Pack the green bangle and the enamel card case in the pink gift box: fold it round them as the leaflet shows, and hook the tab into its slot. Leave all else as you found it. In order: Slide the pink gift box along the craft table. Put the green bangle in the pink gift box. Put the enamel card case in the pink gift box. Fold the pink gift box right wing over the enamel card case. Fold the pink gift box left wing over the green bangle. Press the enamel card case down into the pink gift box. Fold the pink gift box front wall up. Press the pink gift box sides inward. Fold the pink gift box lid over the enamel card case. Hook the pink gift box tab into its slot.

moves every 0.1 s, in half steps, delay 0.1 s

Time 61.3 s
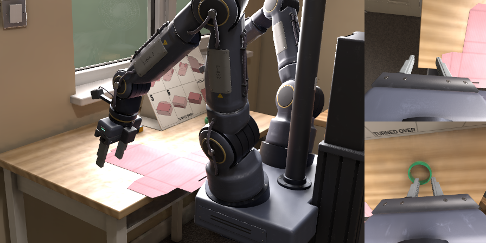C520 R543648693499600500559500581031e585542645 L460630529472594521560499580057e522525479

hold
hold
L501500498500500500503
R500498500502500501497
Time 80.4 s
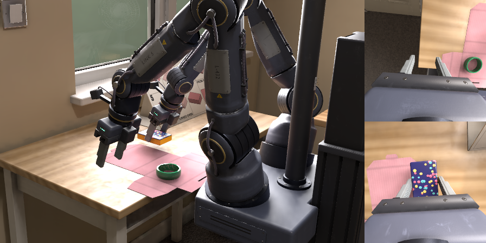C520 R485650623465590526559500581068e550533602 L460630529473594521560500580055e521525479

R555500428
R554500431
R553502433
R548500440
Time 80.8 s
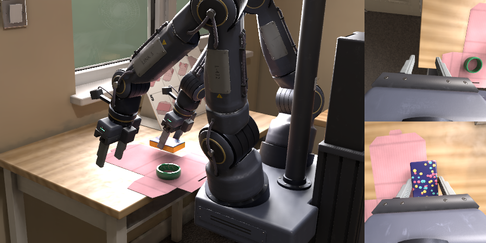C520 R496651608465590526559500581068e554529585 L460630529473594521560500580055e521525479

R542498444
R538496449
R536498450
R533500457
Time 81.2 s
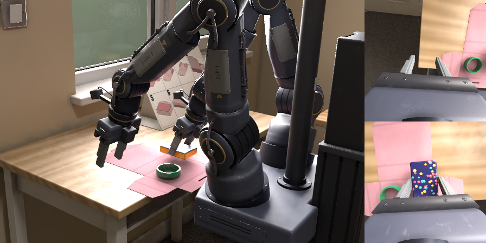C520 R505650596465590526559500581068e560528573 L460630529473594521560500580055e521525479

R528500464
R521506476
R512512486
R510518491
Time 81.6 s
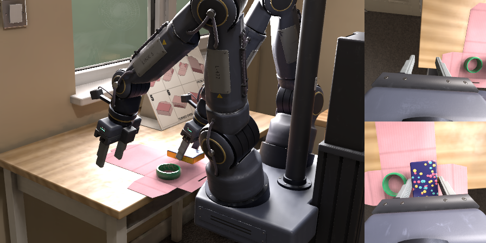C520 R510651589465590526559500581068e564527566 L460630529473594521560500580055e521525479

R507518492
R506510496
hold
hold
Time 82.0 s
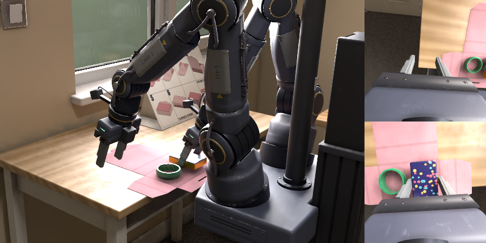C520 R512654587466590526559499581068e563530560 L460630529473594521560500580055e521525479

R502500501
hold
hold
R502504501
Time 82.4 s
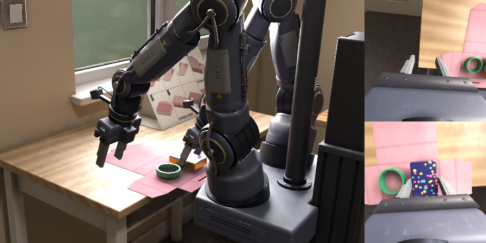C520 R512654587466590526559500581068e563530560 L460630529473594521560500580055e521525479

R502510501
R500512500
R502512501500500500514
R502506501500500500508
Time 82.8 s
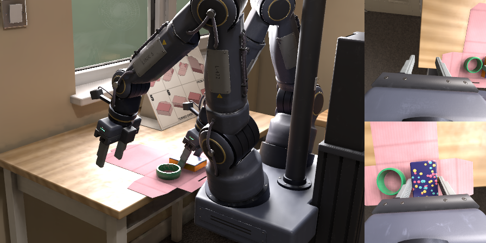C520 R512656587466590526559499581068e561532558 L460630529473594521560500580055e521525479

hold
hold
R502500501
R502500501
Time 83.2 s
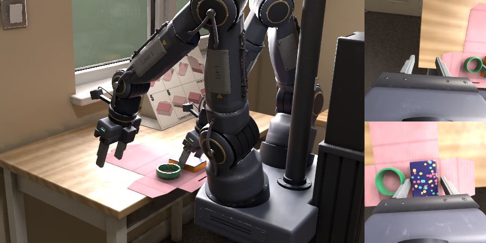C520 R512657587466590526559499581076e560533556 L460630529473594521560500580055e521525479

hold
hold
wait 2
R502484501
R504468502
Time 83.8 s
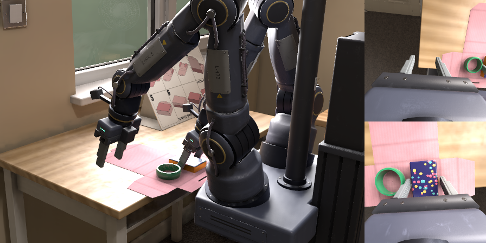C520 R512657587466590526559499581076e560533556 L460630529473594521560500580055e521525479

R504456500e536462566
R506456502500500500493
R516458524
R531460545
